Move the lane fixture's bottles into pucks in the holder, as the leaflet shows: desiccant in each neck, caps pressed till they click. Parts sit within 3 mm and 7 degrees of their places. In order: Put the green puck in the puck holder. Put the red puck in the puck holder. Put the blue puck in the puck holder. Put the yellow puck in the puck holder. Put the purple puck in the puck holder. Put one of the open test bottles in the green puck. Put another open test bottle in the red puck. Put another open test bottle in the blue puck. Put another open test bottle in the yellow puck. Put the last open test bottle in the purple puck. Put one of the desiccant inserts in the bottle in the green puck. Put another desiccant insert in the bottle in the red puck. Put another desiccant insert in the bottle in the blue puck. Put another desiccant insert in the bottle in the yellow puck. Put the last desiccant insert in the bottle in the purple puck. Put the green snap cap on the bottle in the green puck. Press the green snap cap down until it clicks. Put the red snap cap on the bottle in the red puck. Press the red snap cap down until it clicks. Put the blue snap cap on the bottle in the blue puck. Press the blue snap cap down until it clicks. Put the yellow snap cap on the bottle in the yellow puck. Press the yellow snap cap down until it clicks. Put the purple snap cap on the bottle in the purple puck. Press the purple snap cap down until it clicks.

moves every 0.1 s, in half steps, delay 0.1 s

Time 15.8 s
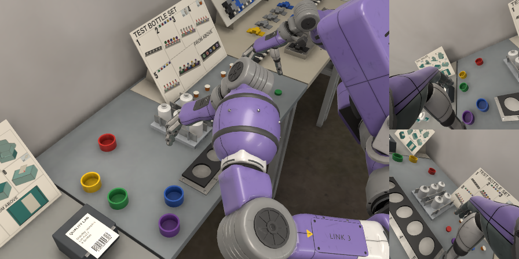C544 R562677506500600500403500524096t515488623i521606624m504606625r487607622e650666501 L508652403500600500597500476096t515512623i521394624m504394625r487393622e528624324

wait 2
Li501500500r500511501
Li502500500m501500500r500542494
Li502500500m502500500r502563467
Lr503549448
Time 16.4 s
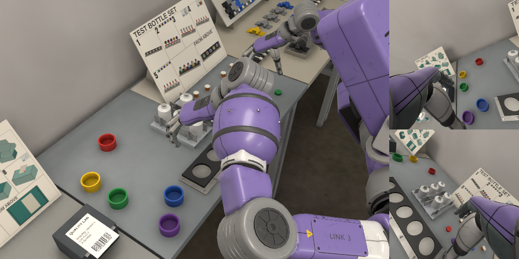C544 R562677506500600500403500524096t515488623i521606624m504606625r487607622e650666501 L508652403500600500597500476096t515512623i523395624m505394625r488439612e528624324

Lr502521457
Lr501502478
Lr500500492
hold
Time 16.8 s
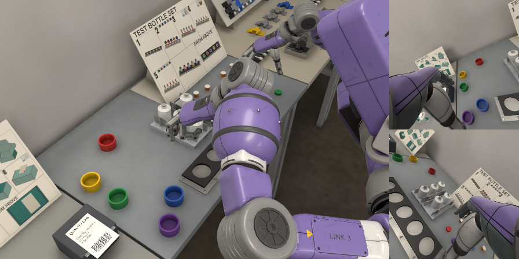C544 R562677506500600500403500524096t515488623i521606624m504606625r487607622e650666501 L508652403500600500597500476096t515512623i523394624m506394625r490460567e528624324

Lr500500499
Ri501500500r500489501
Ri502500500m501500500r500458494
Rm502500500r502437467
Rm502500500r503451448
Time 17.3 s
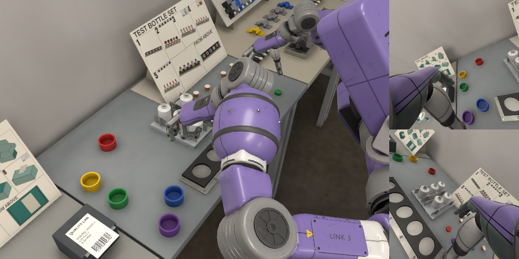C544 R562677506500600500403500524096t515488623i523605624m505606625r487575619e650666501 L508652403500600500597500476096t515512623i523394624m506394625r490460566e528624324

Ri501500500r502480459
Rr501497481
Rr500499493
Rr500500495
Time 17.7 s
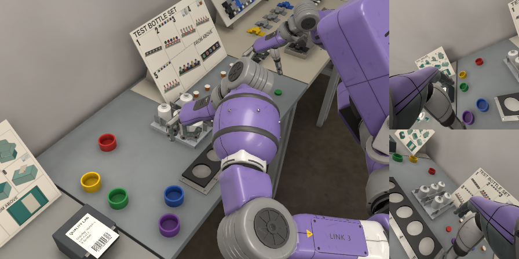C544 R562677506500600500403500524096t515488623i524605624m506606625r490540571e650666501 L508652403500600500597500476096t515512623i523394624m506394625r490460566e528624324

B502498496
Rr500501498 B507492484
B513484469
B519476454
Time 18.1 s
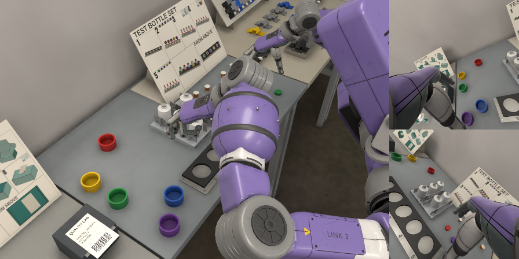C544 R565677510500600500404500527096t515488623i524605624m506606625r490540566e654666503 L507652408500600500596500473096t515512623i523394624m506394625r490460566e524624332

B524470443
B527467436
B528466434
B527467436
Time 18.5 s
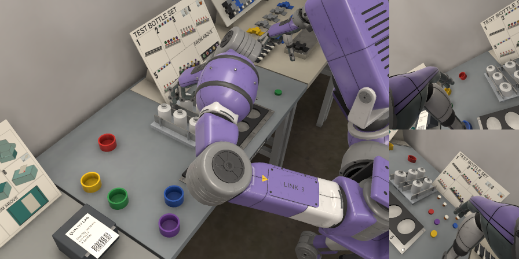C544 R582677535500600500410500543096t515488623i524605624m506606625r490540566e669666513 L508652445500600500590500457096t515512623i523394624m506394625r490460566e511624368

B524469441
B519475452
B515482464
B508490480
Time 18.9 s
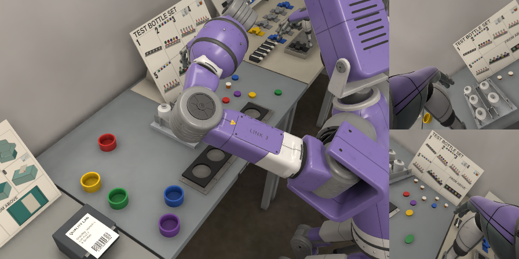C544 R602677556500600500418500557096t515488623i524605624m506606625r490540566e684666518 L515652479500600500582500443096t515512623i523394624m506394625r490460566e505624399

hold
hold
hold
hold
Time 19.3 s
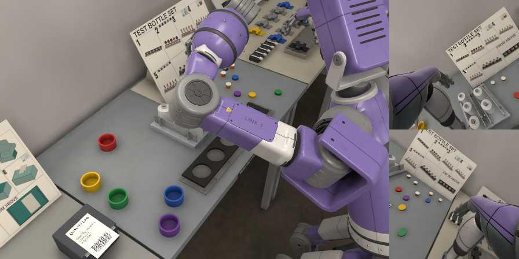C544 R605677557500600500419500559096t515488623i524605624m506606625r490540566e685666519 L516652482500600500581500441096t515512623i523394624m506394625r490460566e505624401

hold
hold
hold
hold
hold
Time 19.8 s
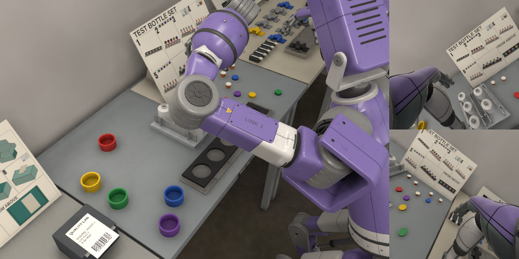C544 R605677557500600500419500559096t515488623i524605624m506606625r490540566e685666519 L516652482500600500581500441096t515512623i523394624m506394625r490460566e505624401

R496502498500498500500
R493502497
R486502496499496502500e491504507
R483504495499494502500e491506507
R479504493499492502500e487504510
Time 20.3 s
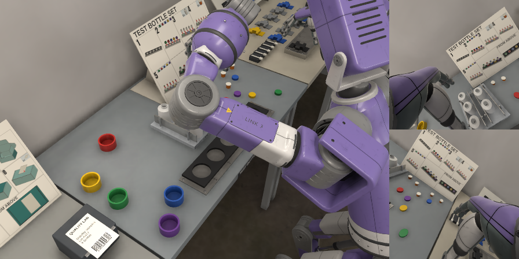C544 R603678557499600500418500557096t515488623i524605624m506606625r490540566e684666520 L516652482500600500581500441096t515512623i523394624m506394625r490460566e505624401

R473506491497490501500e486502512
R472506490497488503500e484500513
R468506488498486504500e485502511
R467506486499486502500e481502514
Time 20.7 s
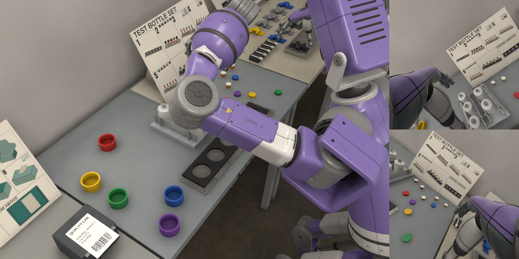C544 R597679555498600498414500550096t515488623i524605624m506606625r490540566e680666522 L516652483500600500581500441096t515512623i523394624m506394625r490460566e505624401

R465504485499486502500e481502514
R463504484499486502500e480500516
R461502483499484502500e480496516
R462504482499484502500e478496515
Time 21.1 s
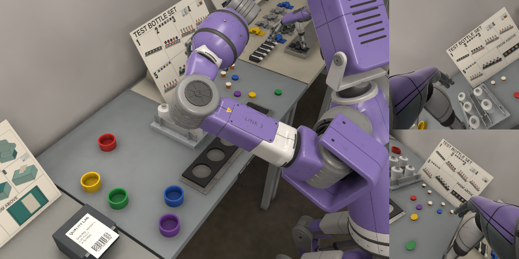C544 R590680551498600497409499541096t515488623i524605624m506606625r490540566e676666526 L516652483500600500581500441096t515512623i523394624m506394625r490460566e505624401

R463502484501484503500e481492514
R464504482502484501500e481490514
R468502484502484501500e484490513
R471500486503484499500e484488513
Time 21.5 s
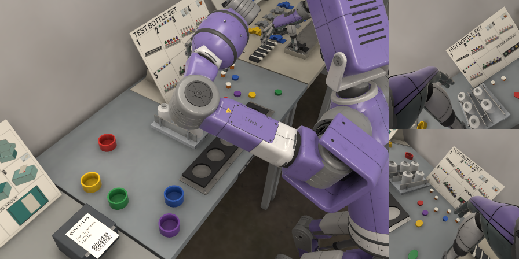C544 R582680547498600498404498529096t515488623i524605624m506606625r490540566e672663529 L516652483500600500581500441096t515512623i523394624m506394625r490460566e505624401

R473502486503486499500e482486512
R477500488503488499500e490484509
R481502490503488499500e488482508
R485502494503490499500e493482506
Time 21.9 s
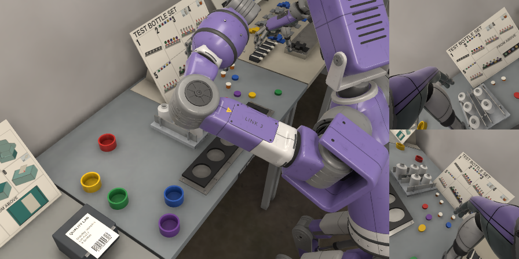C544 R577681545499600500402499519096t515488623i524605624m506606625r490540566e669660531 L516652483500600500581500441096t515512623i523394624m506394625r490460566e505624401

R489502495503492499500e498478504
R493504497502492496500e498478504
R497504501502494496500e501478503
R500504504503496499500e507480499
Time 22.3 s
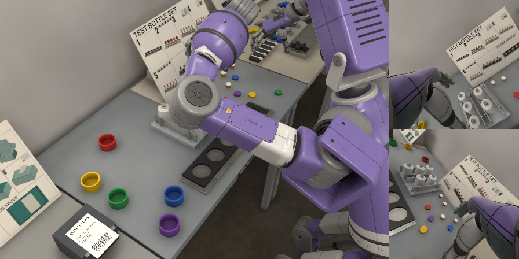C544 R575681544501600502401501513096t515488623i524605624m506606625r490540566e668655532 L516652483500600500581500441096t515512623i523394624m506394625r490460566e505624401

R503506503503496499500e507486499
R505506504e507486499
R507508505500498500500e508488497
R508508508e508490497
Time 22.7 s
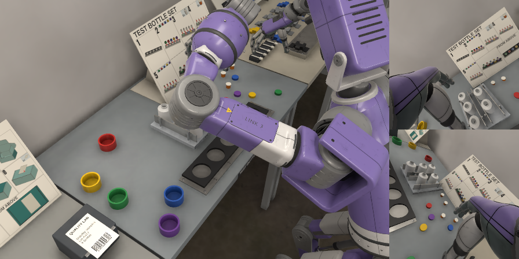C544 R575682545502600503401502511096t515488623i524605624m506606625r490540566e670652531 L516652483500600500581500441096t515512623i523394624m506394625r490460566e505624401

R508508508e508492497
R508506506e508492497
R508508506497500501500e509494495
R508508506
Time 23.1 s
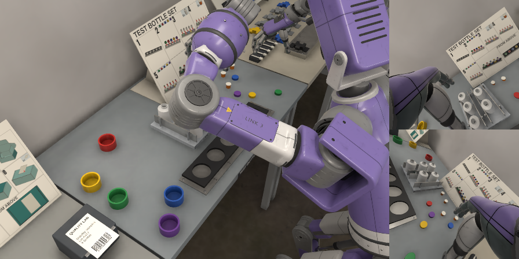C544 R577684546502600503401501510096t515488623i524605624m506606625r490540566e672651530 L516652483500600500581500441096t515512623i523394624m506394625r490460566e505623401

R507508505
R507506505497502501500
R507506505
R506506502
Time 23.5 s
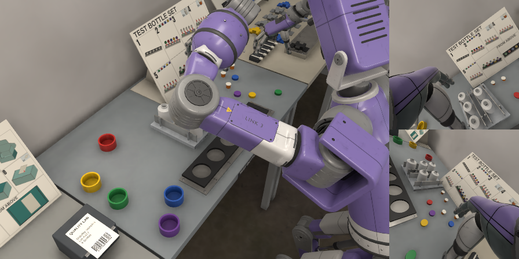C544 R579686547501600501401501511096t515488623i524605624m506606625r490540566e673650529 L516652483500600500581500441096t515512623i523394624m506394625r490460566e505623401

R504504502499500502500
R502504501e503504497
R502504501e503506499
Re500504500
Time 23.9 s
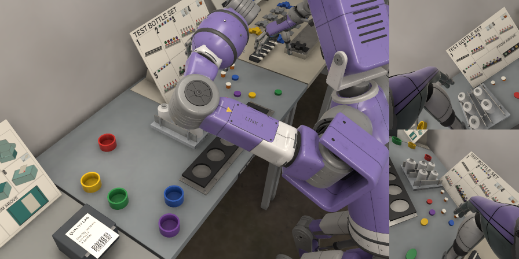C544 R579687548500600500401500511096t515488623i524605624m506606625r490540566e674650528 L516652483500600500581500441096t515512623i523394624m506394625r490460566e505624401

hold
hold
L491508490t500497501i500506501m500503500
L477518477t500491501i500508501m500509500
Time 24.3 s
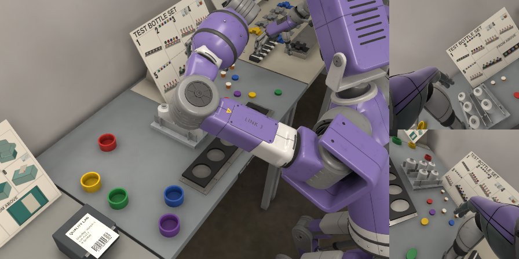C544 R579687548500600500401500511096t515488623i524605624m506606625r490540566e674650528 L516652482500600500581500441096t515512623i523395624m506394625r490460566e505624401

R500500500 L457534458t500489501i501507501m500511500
L443546441500502500500t500494500i501505500m500505500
L432554430t500499500i500501500
L431556427500502500500t500491501i499506500m500505500r500500498
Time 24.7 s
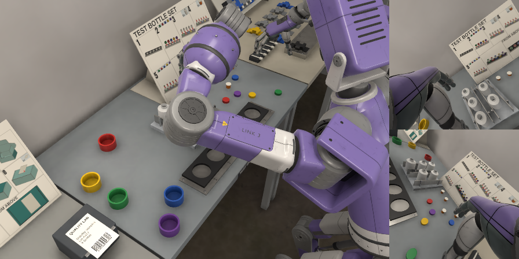C544 R579687548500600500401500511096t515488623i524605624m506606625r490540566e674650528 L506660472500600500580500440083t515502624i524405626m506404625r490460566e500632386

L432556430500504500500t500498500i500501500m500502500r500500499
L431558427t500493500i500503500m500503500
L431556427498502499500t500504500i500498500m500499500r500500501
L431556427500502500500
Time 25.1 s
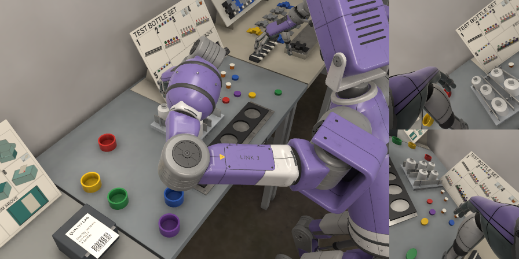C544 R579687548500600500401500511096t515488623i524605624m506606625r490540566e674650528 L492672457500600500579500439074t515496625i524407626m506407625r490460565e501643366

L432554430500504500500
L432554430e525524426
L430554429500502500500e528522429
L430556429500502500500e528520440
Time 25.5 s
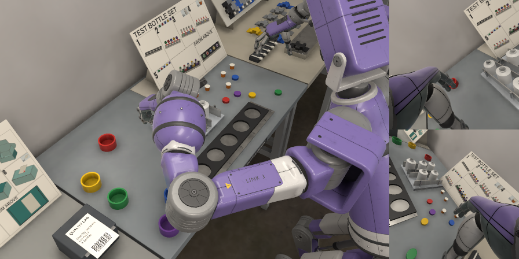C544 R579687548500600500401500511096t515488623i524605624m506606625r490540566e674650528 L477684441500600500578500437080t515501625i523406626m506406625r490460566e506649350

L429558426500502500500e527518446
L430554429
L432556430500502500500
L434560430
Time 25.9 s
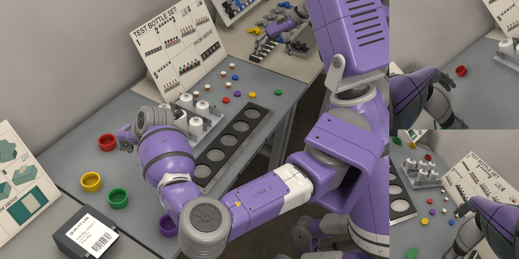C544 R579687548500600500401500511096t515488623i524605624m506606625r490540566e674651528 L462696426500600500576500436080t515501625i523406626m506406625r490460566e511653340

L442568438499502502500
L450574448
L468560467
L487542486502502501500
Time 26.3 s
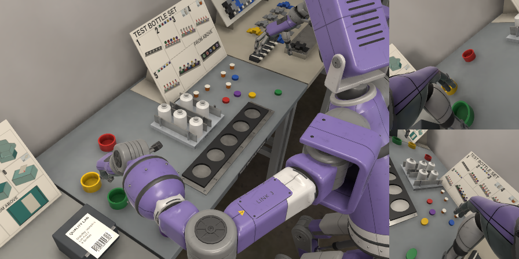C544 R579687548500600500401500511096t515488623i524605624m506606625r490540566e674651528 L450711413500600499575500434080t515501625i523406626m506406625r490460566e513656338

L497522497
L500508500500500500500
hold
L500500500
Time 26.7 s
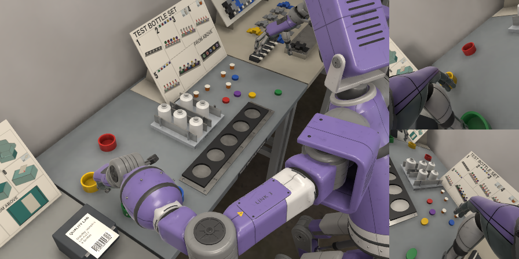C544 R579687548500600500401500511096t515488623i524605624m506606625r490540566e674651528 L449715412500600500575500434080t515501625i523406626m506406625r490460566e513656338

hold
L509494495
L520490489
L536490476
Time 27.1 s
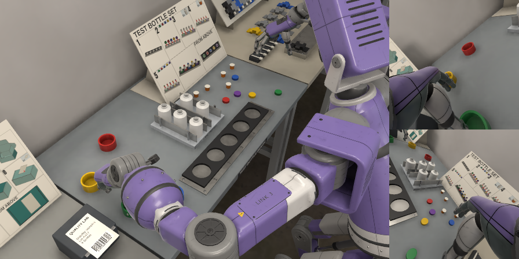C544 R579687548500600500401500511096t515488623i524605624m506606625r490540566e674651528 L451714411500600500575500434080t515501625i523406626m506406625r490460566e514656336

L548496468
L542504472500498500500
L529510482
L512508492
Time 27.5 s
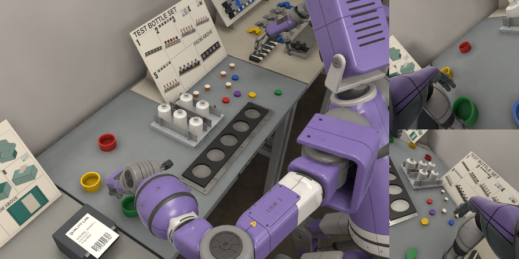C544 R580687548500600500401500511096t515488623i524605624m506606625r490540566e674651528 L460714406499600500576500435080t515501625i523406626m506406625r490460566e520655329

L503504497
hold
hold
L500524500t500497500i500505500m500506500
L500544500t500491500i500510500m500511500
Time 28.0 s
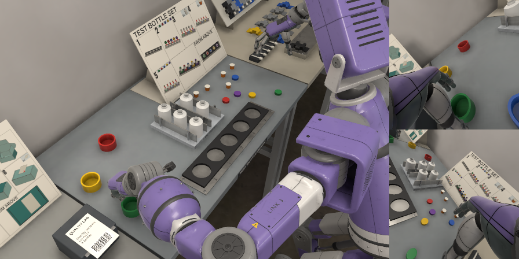C544 R579687548500600500401500511096t515488623i524605624m506606625r490540566e674651528 L460716406500600500576500435078t515500625i523407626m506407625r490460566e521655329

L500536500t500491500i500511500m500512500
Lt500491500i500511500m500512500
Lt500491500i500511500m500507500
Lt500492500i500504500m500505500
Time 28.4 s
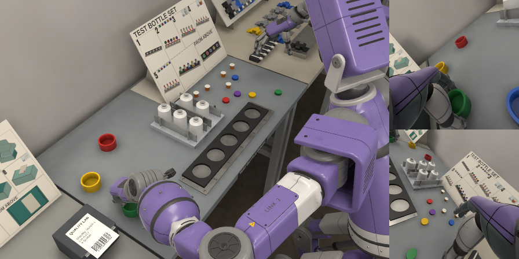C544 R579687548500600500401500511096t515488623i524605624m506606625r490540566e674651528 L460721406500600500576500434054t515490625i523421626m506421625r490460566e520656329

Lt500502500m500501500
L500498500t500495499i500503499m500504499r500500499
L499488502t501486499i500508499m500508498r500500497
L505474504498502499500t501480498i499509499m500509498
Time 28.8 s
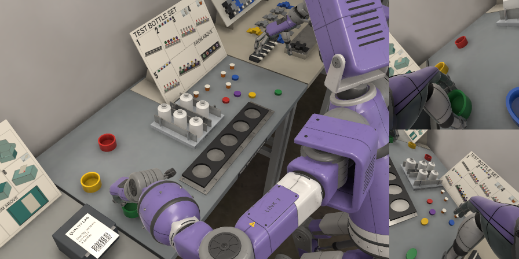C544 R579687548500600500401500511096t515488623i524605624m506606625r490540566e674651528 L460720406500600500576500435052t515490625i524422625m506423625r490460565e520656329

L522458514498506499500t501481498r500500497
L543448527500510500500t501479497i499512498m500512497r500500497
L564454543500520500500e504486495
L582468552500530500500r500500497
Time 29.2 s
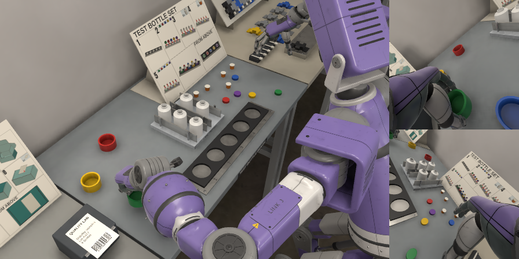C544 R579687548500600500401500511096t515488623i524605624m506606625r490540566e674651528 L469711411500600499570500428051t516489625i524423625m506423625r490460561e521654328

L585482556500534500500
L582494552499536497500m500511498r500499497
L581496554501538498500
L578498551501536498500
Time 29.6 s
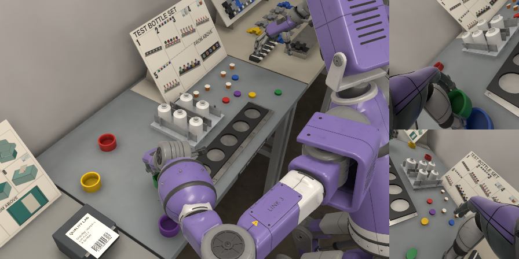C544 R579687548500600500401500511096t515488623i524605624m506606625r490540566e674650528 L486708423500600499549500413051t516489625i524423625m506424626r490459558e519654330

L582500552501536498500r500499499
L582502552500536500500
L583514555500534500500e470504535
L573526549501528498500r500499499
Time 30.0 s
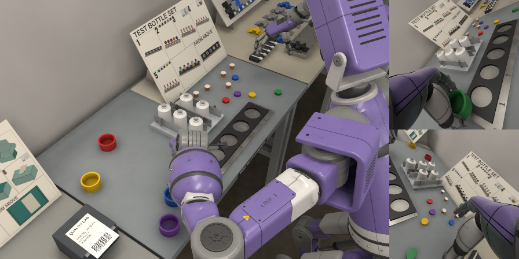C544 R579687548500600501401500511096t515488623i524605624m506606625r490540566e674650528 L504709434499600499525499403051t516489625i524423625m506424626r490458557e514655336

L549532532501520498500
L526532515501510498500
L509520504500504500500
hold
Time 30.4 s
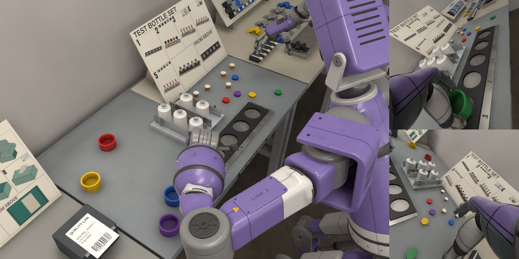C544 R579687548500600500401500511096t515488623i524605624m506606625r490540566e674650528 L511715439500600499515499401051t516489625i524423625m506424626r490457556e511657341

hold
hold
L497508501
L498516504
L498518504
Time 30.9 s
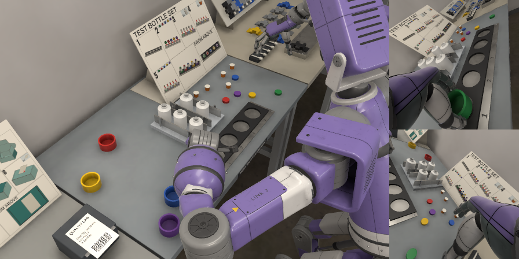C544 R579687548500600500401500511096t515488623i524605624m506606625r490540566e674650528 L511717439500600499515499401051t516489625i524423625m506424626r490457556e511658341

L499516502
L500512500
L500508500
L500504500
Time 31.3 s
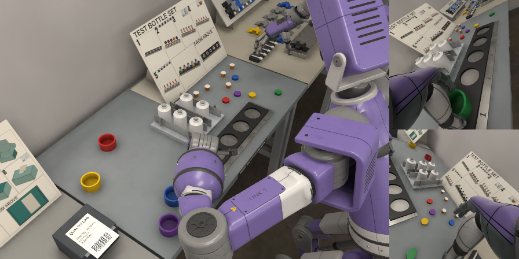C544 R579687548500600500401500511096t515488623i524605624m506606625r490540566e674650528 L511720439500600499515499401051t516489625i524423625m506424626r490457556e511659342

hold
hold
Lt501484498i499508499m500508498
L500498500t500494500i500503500m500503500
Lt500501500i500499500m500499500
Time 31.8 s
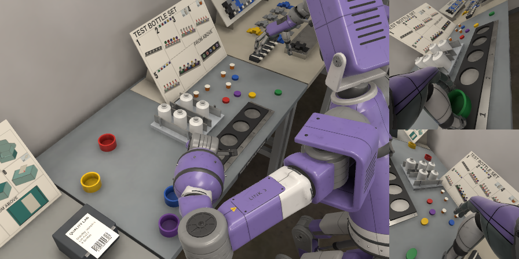C544 R579687548500600500401500511096t515488623i524605624m506606625r490540566e674650528 L511720439500600499515499401052t516490625i524423625m506423626r490457556e511659342

Lt500501500i500499500m500499500
Lt500501500i500498500m500498500
L500498500t500502500i500498500m500498500
L500486500t500505500i500493500m500493500r500501502
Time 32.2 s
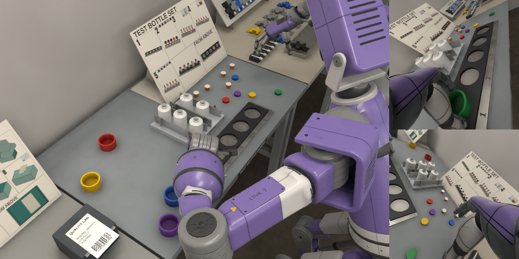C544 R579687548500600500401500511096t515488623i524605624m506606625r490540566e674650528 L511719439500600499515499401056t515492625i524421625m506421626r490457556e511659342

L496470500t500509500i500488500m500487500r500501505
L479456508500498500500t500509500i500487500m500486499r500501505
L458452517500494500500t500505500m500491499r500501506
L432460527500486500500t499500500r500501505
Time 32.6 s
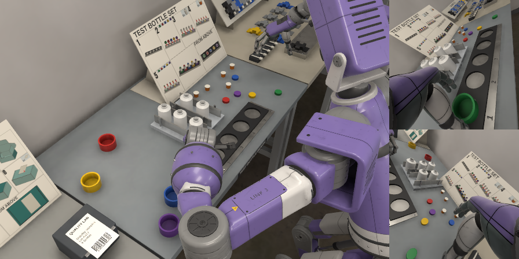C544 R579687548500600500401500511096t515488623i524605624m506606625r490540566e674650528 L506711441500600499517499401080t515502625i524407626m506406625r490459562e510657343

L413474535500480500500r500501504
L405486538500474500500t500499500e476494546
L401494538502472501500e477494549
L401498538502468501500
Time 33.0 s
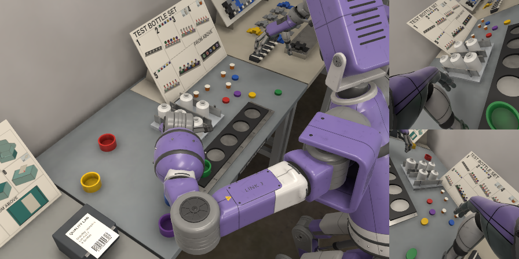C544 R579687548500600501401500511096t515488623i524605624m506606625r490540566e674650528 L486707449500600499534499406080t515501625i524406626m506405625r490460566e505656352

L401500538502466501500
L400498540499466502500
L400498540499466502500
L400498540501466503500
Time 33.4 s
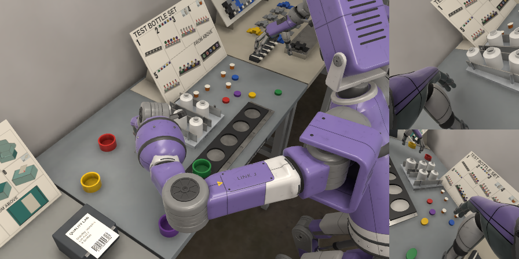C544 R579687548500600501401500511096t515488623i524605624m506606625r490540566e674650528 L465707457501600499556499417080t515501625i524406626m506405625r490460566e500656365

L401500538501466503500
L398502539501468503500
L403506539501470503500
L412520534501476503500
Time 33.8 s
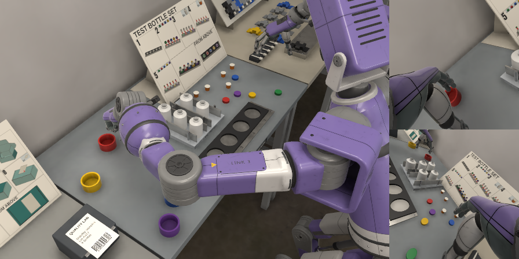C544 R579687548500600501401500511096t515488623i524605624m506606625r490540566e674650528 L444707465501600500574499432080t515501625i524406626m506405625r490460566e498657383

L422532530498480504500
L448536519498486504500
L476532509500492504500
L493520501501496503500
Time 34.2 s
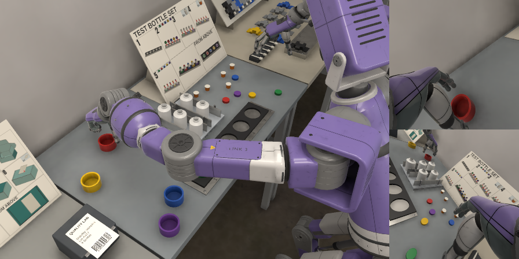C544 R579687548500600500401500511096t515488623i524605624m506606625r490540566e674650528 L433714469501600500580500440080t515501625i524406626m506405625r490460566e499660397

hold
L497502501
hold
hold
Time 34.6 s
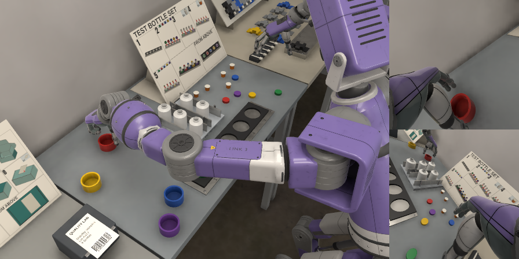C544 R579687548500600500401500511096t515488623i524605624m506606625r490540566e674650528 L432715469500600500581500441080t515501625i524406626m506405625r490460566e500661397

L502522501499500502500t500498500i500502500m500503500
L503542499t500493500i500508500m500509500
L503534499t500489500i500511500m500512500
L500512500t500490500i500511500m500512500
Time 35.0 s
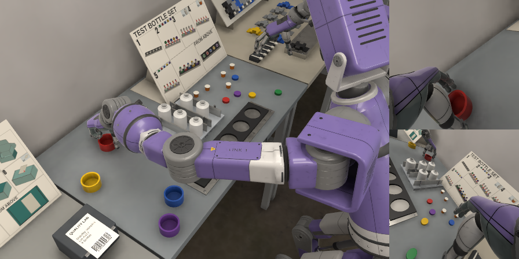C544 R579687548500600500401500511096t515488623i524605624m506606625r490540566e674650528 L433721469500600500581500441065t515494625i524414626m506414625r490460566e500664398

Lt500490500i500511500m500512500
L500500500t500491500i500505500m500505500
Lt500502500i499500500m501500500
L500498500t500494499i499503499m500503499r500500499
